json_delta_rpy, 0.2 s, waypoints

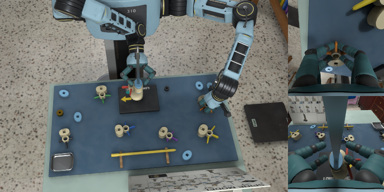R 396 46 145, 87 0 -50, -1 -100 0, 40, tips 19 -28 112, 19 28 113, -19 28 112, -19 -28 112. L 442 338 30, -19 -8 -98, 38 -92 0, 2, tips 19 9 129, 19 -9 129, -19 -16 131, -19 16 131. Base. Camera 1106 1 1219, -53 5 -85, 8 100 1

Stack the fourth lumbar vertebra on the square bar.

{"right": {"position": {"x": -4.6, "y": -0.1, "z": 1.7}, "rotation": {"roll": -0.1, "pitch": 1.8, "yaw": 0.0}, "thumb": {"thumb_x": 0.0, "thumb_y": -0.1, "thumb_z": 0.9}, "index": {"index_x": 0.0, "index_y": 0.5, "index_z": 0.3}, "middle": {"middle_x": 0.0, "middle_y": -0.4, "middle_z": 0.3}, "ring": {"ring_x": 0.0, "ring_y": -0.2, "ring_z": 0.1}}, "left": {"position": {"x": 0.1, "y": -0.1, "z": 0.1}, "rotation": {"roll": 0.1, "pitch": 0.3, "yaw": -0.8}, "grip": 0.00, "thumb": {"thumb_x": 0.0, "thumb_y": -12.1, "thumb_z": -5.9}, "index": {"index_x": 0.0, "index_y": 18.9, "index_z": -9.9}, "middle": {"middle_x": 0.0, "middle_y": 28.7, "middle_z": -14.8}, "ring": {"ring_x": 0.0, "ring_y": -27.9, "ring_z": -13.9}}, "base": {"forward": -0.2, "left": -0.2, "turn_left": 0.0}}
